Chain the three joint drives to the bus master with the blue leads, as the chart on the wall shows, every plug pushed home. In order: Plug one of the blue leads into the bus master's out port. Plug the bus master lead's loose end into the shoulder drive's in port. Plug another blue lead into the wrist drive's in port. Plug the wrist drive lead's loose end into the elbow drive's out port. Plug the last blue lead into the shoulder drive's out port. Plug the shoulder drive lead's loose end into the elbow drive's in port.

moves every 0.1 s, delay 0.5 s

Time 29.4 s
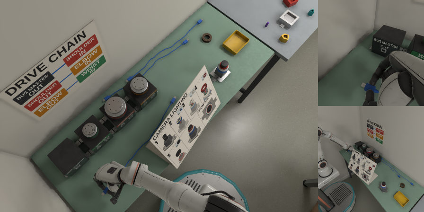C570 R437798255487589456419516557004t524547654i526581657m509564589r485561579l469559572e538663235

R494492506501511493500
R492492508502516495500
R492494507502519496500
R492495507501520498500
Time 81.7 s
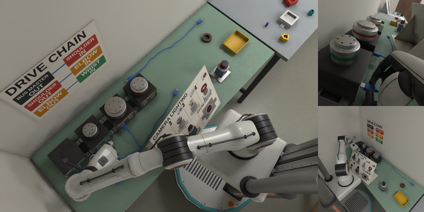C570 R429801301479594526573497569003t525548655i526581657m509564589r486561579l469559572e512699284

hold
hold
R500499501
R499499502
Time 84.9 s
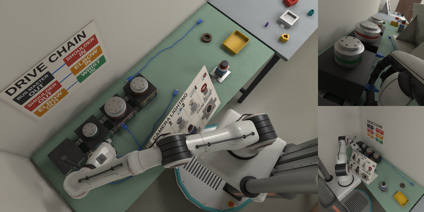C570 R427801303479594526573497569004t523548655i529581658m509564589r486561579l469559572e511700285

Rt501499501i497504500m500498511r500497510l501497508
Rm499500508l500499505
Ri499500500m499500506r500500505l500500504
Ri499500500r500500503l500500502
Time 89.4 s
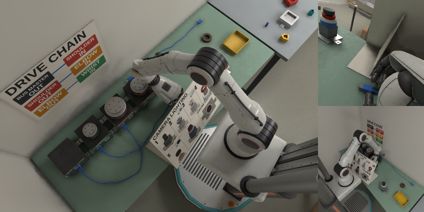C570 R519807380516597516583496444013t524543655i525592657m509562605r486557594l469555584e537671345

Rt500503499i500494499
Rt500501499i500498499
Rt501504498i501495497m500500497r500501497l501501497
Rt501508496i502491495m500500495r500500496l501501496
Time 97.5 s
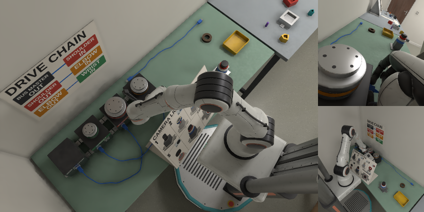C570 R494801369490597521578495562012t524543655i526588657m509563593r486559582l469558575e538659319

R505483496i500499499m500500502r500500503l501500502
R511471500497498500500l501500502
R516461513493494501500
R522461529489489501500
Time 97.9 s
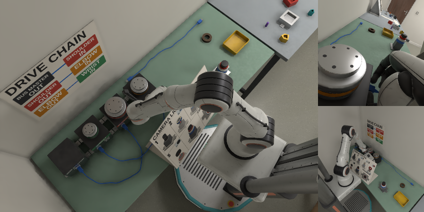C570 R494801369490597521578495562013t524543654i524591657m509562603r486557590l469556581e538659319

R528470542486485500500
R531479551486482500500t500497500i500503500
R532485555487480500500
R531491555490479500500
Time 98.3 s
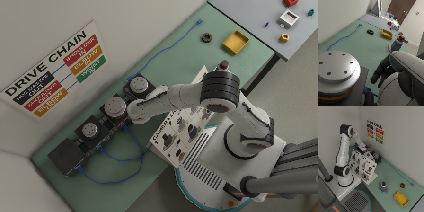C570 R496792369490598517577497564012t524543655i525590656m509561605r486557594l470556584e550651318

R529497555494479501500
R528502553497479502500
R527505551498479502500
R526506549499480502500
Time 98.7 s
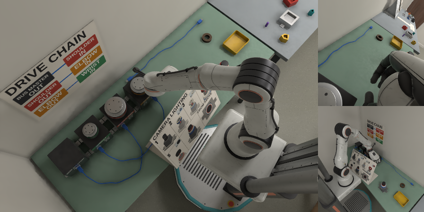C570 R508781386487599494559513580014t524541655i525592656m509561605r486557594l470556585e569644323

R523506547499482502500
R522507545500483502500
R521507545500483501500
R521506546500484501500
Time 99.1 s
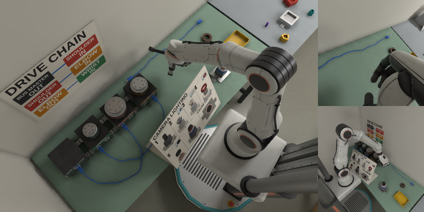C570 R520780408489597479530524592016t524540655i525593656m509562605r486557594l470556585e574645330

R523507549502484501500
R525509551503484501500
R526510552505484502500
R526509553507484503500
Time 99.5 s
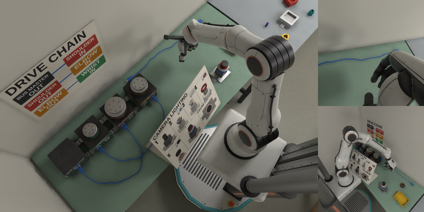C570 R531783428494596473502527596016t524540655i525593656m509562605r486557594l470556585e576649343

R525509551509486505500
R523509548510487506500
R523511545511488506500
R522511543512489507500
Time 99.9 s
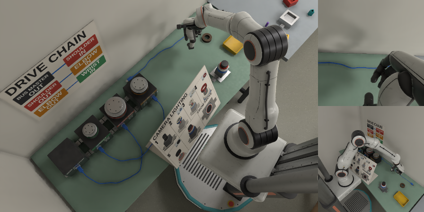C570 R541786449500596473478527594016t524540655i525593656m509562605r486557594l470556585e579657358

R521512544512490508500
R521512546513490509500
R520512544513491510500
R516510536511493510500
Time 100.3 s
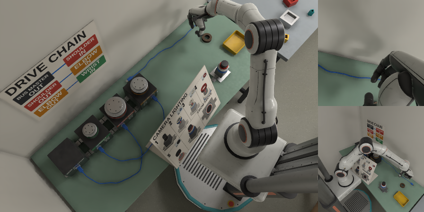C570 R552790472499599484456514589016t524540655i525593656m509562605r486557594l470556585e585667371

R510506524508495507500
R503503510504498504500
R499500501502500502500
hold
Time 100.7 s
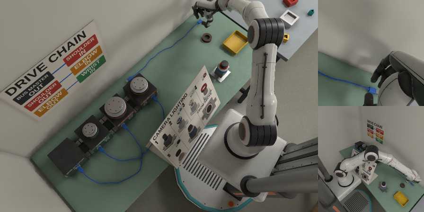C570 R562796492491600500441495581016t524540655i525593656m509562605r486557594l470556585e593681382

hold
R494510495500497500500
R489520492500495500500
R488524492500496501500
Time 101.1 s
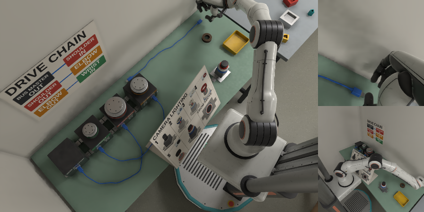C570 R566798501483598507437483576016t524540655i525593656m509562605r486557594l470556585e597688386

R492517495500498501500t500505500i500497500
R497513497500499500500t500507500i500495500
R500509498
Ri500495500
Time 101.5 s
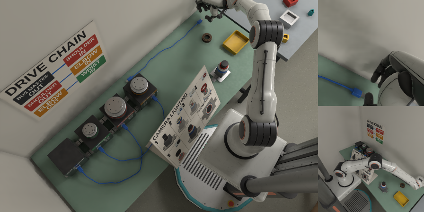C570 R564801500483598507435483574016t524540655i525593656m509562605r486557594l470556585e596690387

R500500498i501495500
R500499499t500501500i501495500
R500499499t500502500i501495500
Rt500503500i500495500
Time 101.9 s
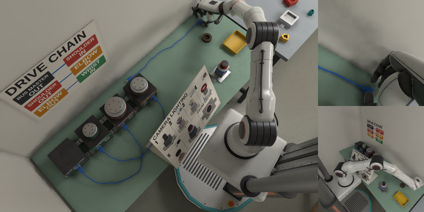C570 R561808499482598507433483572009t524545655i525590657m509562605r486557594l470556585e596694389

Rt500500499i500499499
Rt501504497i501496497m500500497r500500497l500500498
Rt501508496i501493495m500499495r500500496l501500496
Rt501509496i501492496r500500496
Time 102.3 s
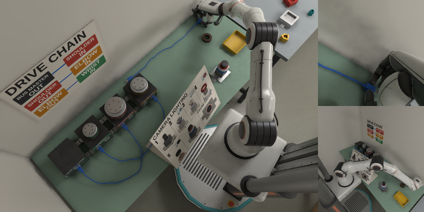C570 R561809499482598507433483572004t524547655i526584657m509561605r486557594l470556585e596694389

R500498499t501509497i501492497m500500495r500500496l501501496
R500493498m500500495r500500496l501501496
R500486498r500500496
R500479499t501509496m500500496r500501496l500501497
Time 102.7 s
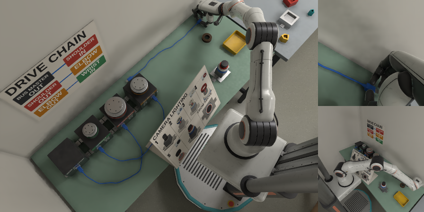C570 R561809499482598507433483572002t525548654i526582655m509561602r486557591l470556583e596694389

R500476500m500500496r500501496l500500497
R500483500m500500496r499501496l500501497
Rm500501497r499501497l500501497
R500499498
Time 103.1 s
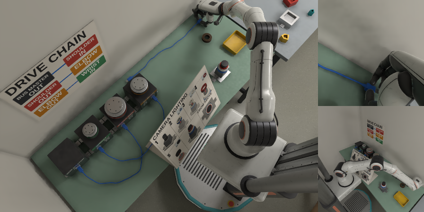C570 R561807499482598507433482572001t524549654i526582656m509561596r486557586l471557578e596692388

Rm500502498r500502498l500501498
R501496499t502511495i502490496m500502498
R504487499500501499500t502514494i502488494r500502499
R509474497499503499500r499502499
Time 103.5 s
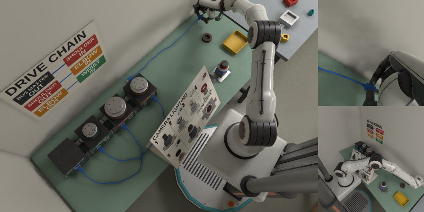C570 R561801499482598507433483572001t524549654i526582656m509561592r486558582l470558574e596689387

R515464493499505498500t502515493i503487494
R521460489499506496500
R525460483499507495500
R528463478499507495500
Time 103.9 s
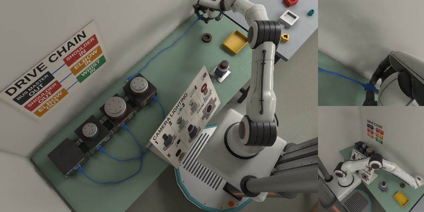C570 R562799499483598507433483572003t524549654i526581656m509564589r486560580l469559572e596687386

R531468473499508494500
R533473471498508494500
R533476469497507495500
R533479468496507496500
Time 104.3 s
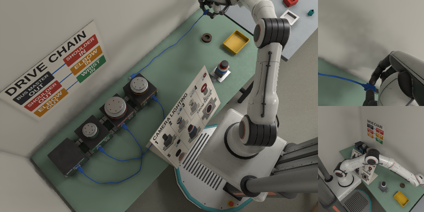C570 R570783495487599508439486578002t524549654i527581656m509564589r485561579l469559572e597674377

R533482468496507497500
R533485468496507498500
R534488468496507498500
R532491470496506498500
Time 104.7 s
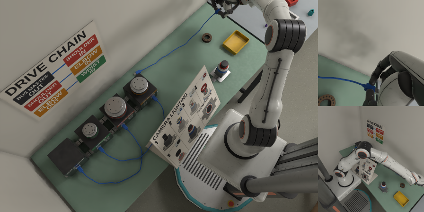C570 R584771483495600508449491585002t524549654i527581656m509564589r485561579l469559572e599659363

R527494475496505498500
R520497480497503499500
R510499488498502499500
R503500495
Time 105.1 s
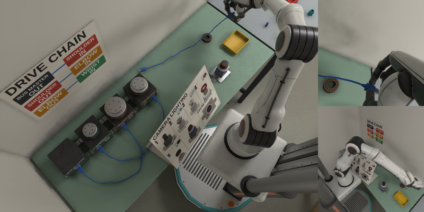C570 R598765469498600504458496591002t524549654i527581656m509564589r485561579l469559572e601651350

hold
R499500500499499499500
hold
Rt504515493
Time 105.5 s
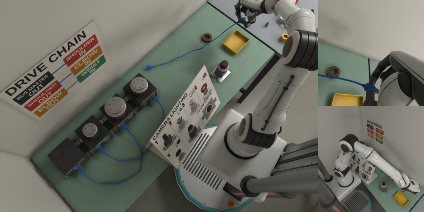C570 R607763461499600501464498593002t524549654i527581656m509564589r485561579l469559572e602648344

hold
hold
R499499498
hold
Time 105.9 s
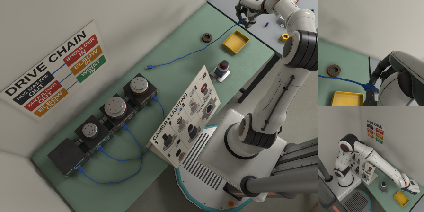C570 R607763461500600500463500593002t524549654i527581656m509564589r485561579l469559572e602648345

R499499498
hold
hold
hold
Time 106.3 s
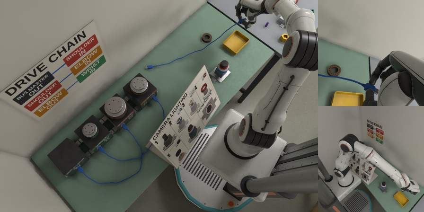C570 R607763461500600500463500593002t525549654i527581656m509564589r485561579l469559572e602648344

R495500511501498501500
R491500524502494502500
R486503536503491502500
R484505542504489502500
R482509545504489503500
R480512546504489504500
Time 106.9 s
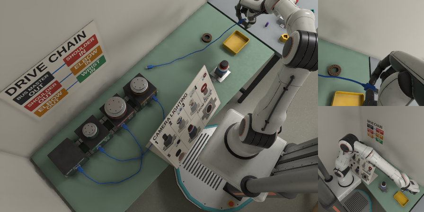C570 R607763461500600500463500593002t525549654i527581656m509564589r485561579l469559572e602649346

R477515545505489505500
R475517545505489505500
R476523541504491505500
R477529538504492505500
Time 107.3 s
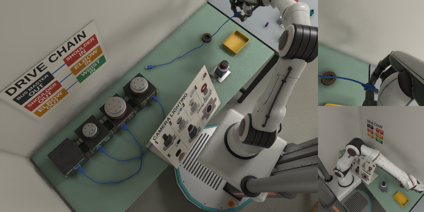C570 R601765478497600504450495586002t525549654i527581656m509564589r485561579l469559572e604659361

R480534533503493504500
R483536529503494504500
R486541522503495503500
R489547516502496502500
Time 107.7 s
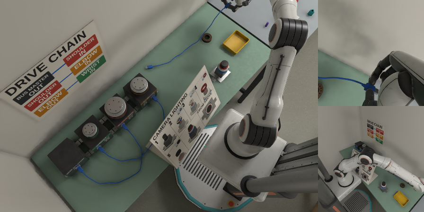C570 R591772498491599506437489577002t525549654i527581656m509564589r485561579l469559572e605677379

R493545510
R497540505502500501500
R500527501
R501518499t503514494i501489495
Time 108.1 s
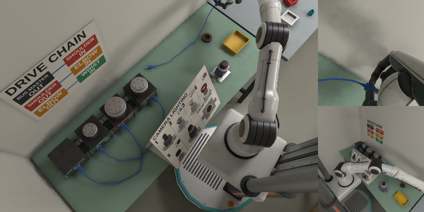C570 R583787512485599507429485569002t525549654i527581656m509564589r485561579l469559572e605702391

R501508500t501506498i500495498
R500503499501500500500t500499500i500501500
hold
Rt500498500i500501500
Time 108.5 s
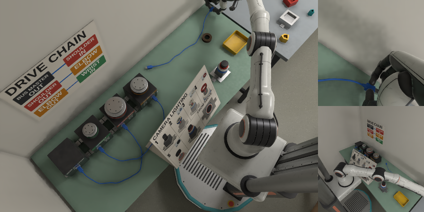C570 R580806516484598507427484567002t525549654i527581656m509564589r485561579l469559572e605719395

Rt500498500i500502500
Rt500495500i500505499m500500501r500500501l500500501
Rt499490501i498511500m500499507r500499502l500499502
Rt499489501i498509500m500497510r500497509l501497508
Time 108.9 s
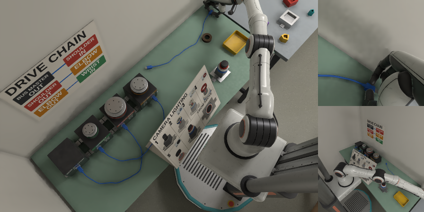C570 R580809516484598508427483567004t525548655i527583657m509564589r485561579l469559572e605721395

Rt499490501i498504500m500498511r500498506l501498505
Rt499493501i499500500m500500508r501496506l501498508
Rm500501506r500498505l501499506
hold
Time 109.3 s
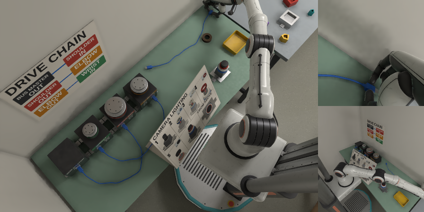C570 R580810516484598508427483567009t525545654i527587656m509564590r486561580l469559573e605721395

hold
Rt500498502r500501502
Rr500501502
Rt500499502
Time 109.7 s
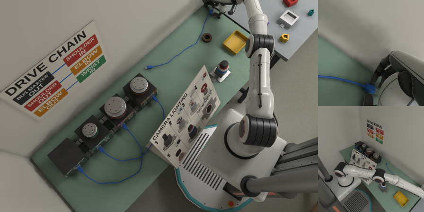C570 R580809516484598508427483567020t524537654i525593656m509562603r486556588l469556581e605720395

hold
Rt499499501
Rt499499501
Rt499500501
R501500499
R501492498
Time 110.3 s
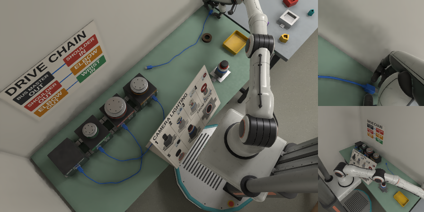C570 R580809516484598508428483567019t524537655i525593657m509562605r486557593l470555584e605720395

R502480497
R503472490500501501500t500502500
R503471479498502502500t501503499
R503474471497502502500
R499479466496503503500
R493484459494505504500
R484490456493507505500
